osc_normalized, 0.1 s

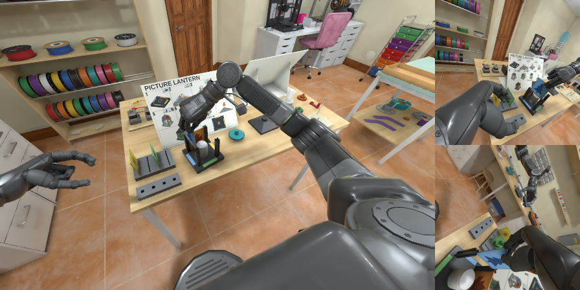R 492 -105 1080, 33 16 -93, -25 97 8, 0, tips 15 41 124, 23 54 125, 6 54 125, -10 43 56, -22 42 50. L 402 197 1110, -7 -82 -57, -100 9 0, 50, tips 15 -15 124, 24 -79 126, 6 -80 125, -10 -40 67, -22 -39 60. Base. Head -23 48. Camera 65 -29 1466, 61 -26 -75, -38 -92 0

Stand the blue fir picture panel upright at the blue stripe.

[-0.001, 0.001, -0.025, 0.000, 0.000, 0.000, 1.00, 0.000, 0.000, 0.000, 0.000, 0.000, 0.000, 0.000, 0.000, 0.000, 0.000, 0.000, 0.000, 0.000, 0.000, 0.000, 0.000, 0.000, 0.000, 0.000, 0.000, 0.000, -0.04, 0.000, 0.000, 0.000, 0.000, 0.000, 0.000, 0.000, 0.000, 0.000, 0.000, 0.000, 0.000, 0.000, 0.000, 0.000, 0.000, 0.000, 0.000, 0.000, 0.000]
